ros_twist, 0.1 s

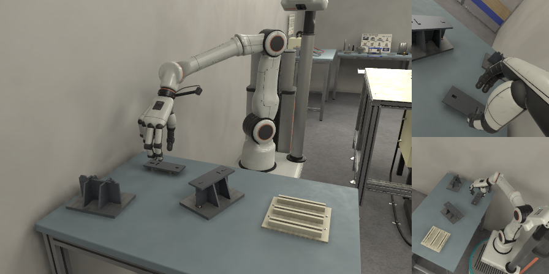R 428 -267 79, 0 -1 -100, 100 -2 0, 66, tips 21 23 177, 34 110 178, 9 111 178, -14 57 94, -31 56 85. Base. Camera 1343 280 547, -86 -36 -37, -38 93 -2

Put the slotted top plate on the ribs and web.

twist: {linear: {x: 0.000, y: 0.000, z: 0.000}, angular: {x: 0.00, y: 0.00, z: 0.00}}
gripper: {position: 0.066}
thumb: {thumb_x: 0.000, thumb_y: 0.000, thumb_z: 0.000}
index: {index_x: 0.000, index_y: 0.000, index_z: 0.000}
middle: {middle_x: 0.000, middle_y: 0.000, middle_z: 0.000}
ring: {ring_x: 0.000, ring_y: 0.000, ring_z: 0.000}
little: {little_x: 0.000, little_y: 0.000, little_z: 0.000}
cmd_vel: {linear: {x: 0.000, y: 0.000}, angular: {z: 0.00}}
